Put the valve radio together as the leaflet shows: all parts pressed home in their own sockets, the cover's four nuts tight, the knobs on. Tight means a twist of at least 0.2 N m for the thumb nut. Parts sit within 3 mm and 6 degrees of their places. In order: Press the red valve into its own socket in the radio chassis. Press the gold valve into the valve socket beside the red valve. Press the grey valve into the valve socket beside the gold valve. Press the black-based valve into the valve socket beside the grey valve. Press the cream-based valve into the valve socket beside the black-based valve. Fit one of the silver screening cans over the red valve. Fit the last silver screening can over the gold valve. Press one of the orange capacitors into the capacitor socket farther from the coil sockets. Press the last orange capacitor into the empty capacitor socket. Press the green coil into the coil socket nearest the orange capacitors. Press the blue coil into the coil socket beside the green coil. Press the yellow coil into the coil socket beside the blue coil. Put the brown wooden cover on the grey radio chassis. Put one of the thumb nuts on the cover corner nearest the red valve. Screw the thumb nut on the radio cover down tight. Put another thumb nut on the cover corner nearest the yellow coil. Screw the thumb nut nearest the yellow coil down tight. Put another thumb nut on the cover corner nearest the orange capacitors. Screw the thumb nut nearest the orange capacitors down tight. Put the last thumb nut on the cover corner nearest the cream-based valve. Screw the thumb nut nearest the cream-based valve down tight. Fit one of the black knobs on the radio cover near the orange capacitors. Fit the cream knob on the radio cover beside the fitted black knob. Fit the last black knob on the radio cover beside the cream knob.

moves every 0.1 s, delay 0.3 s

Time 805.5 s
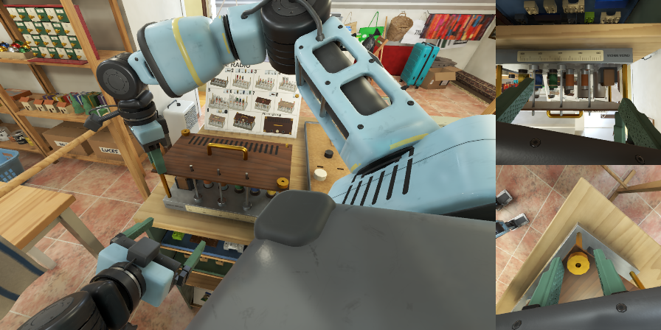C540 R449583348501600498434502575040e523510343 L468594308521545587408480533110e405560204 E445540

R500500500500473500500
R500500499500473500500
R500501500500473500500
R500501500500473500500
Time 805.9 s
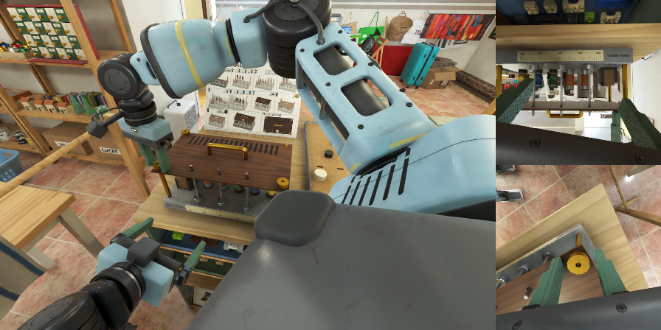C540 R449584348501600498410501544040e524512344 L468594308521545587408480533110e405560204 E445540

R500500500500473500500
R500500500500473500500
R500500500500473500500
R500500500499474500500
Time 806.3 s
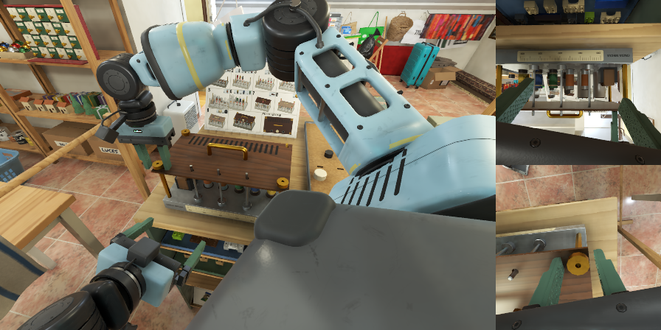C540 R449584348501600499400501505040e524513345 L468594308521545587408480533110e405560204 E445540

R501500500499474500500
R501500500500473500500
R500500500500473500500
R499500500500473500500
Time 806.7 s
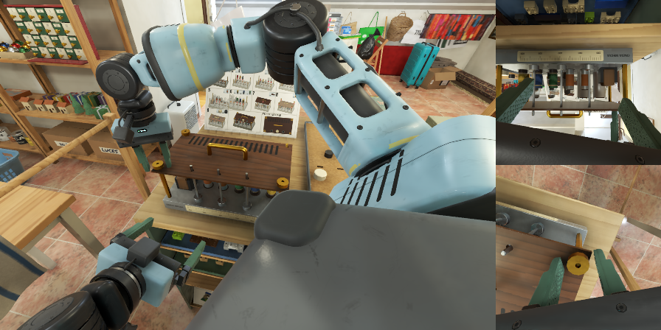C540 R449584348502600499406501466040e524515346 L468594308521545587408480533110e405560204 E445540

R499500501500478500500
R500500500500489500500
hold
hold
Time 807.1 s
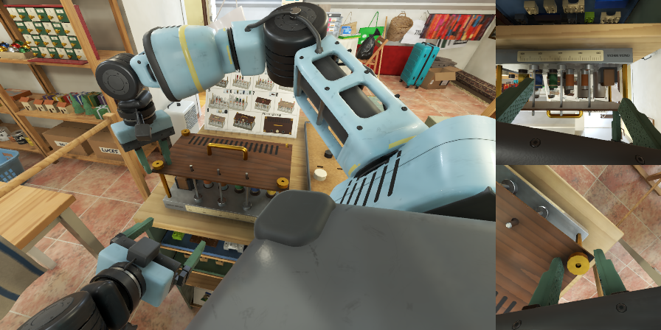C540 R449584348502600499427501432040e524516346 L468594308521545587408480533110e405560204 E445540

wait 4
R500500500500500500497
hold
R500500500500500500497
hold
